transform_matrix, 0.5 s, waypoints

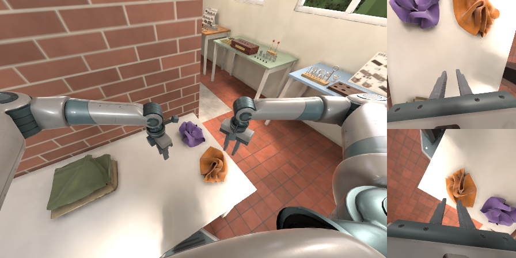R 452 -291 1002, 0 0 -100, 80 60 0, 34. L 519 23 992, 0 0 -100, -89 -46 0, 30. Base. Head -15 48. Camera 132 -22 1582, 64 -17 -75, -26 -97 0
right matrix: -0.601 0.799 -0.002 0.452 0.799 0.601 0.004 -0.291 0.004 0.001 -1.000 1.002; gripper: 0.034
left matrix: 0.455 -0.890 0.000 0.519 -0.890 -0.455 0.001 0.023 -0.001 0.000 -1.000 0.992; gripper: 0.030
base: 0.000 0.000 0.000
head: -0.262 0.838

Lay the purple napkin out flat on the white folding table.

right matrix: -0.357 0.934 0.002 0.544 0.934 0.357 0.004 -0.245 0.003 0.004 -1.000 0.991; gripper: 0.037
left matrix: 0.455 -0.890 -0.001 0.519 -0.890 -0.455 0.001 0.023 -0.001 0.000 -1.000 0.992
head: -0.260 0.838
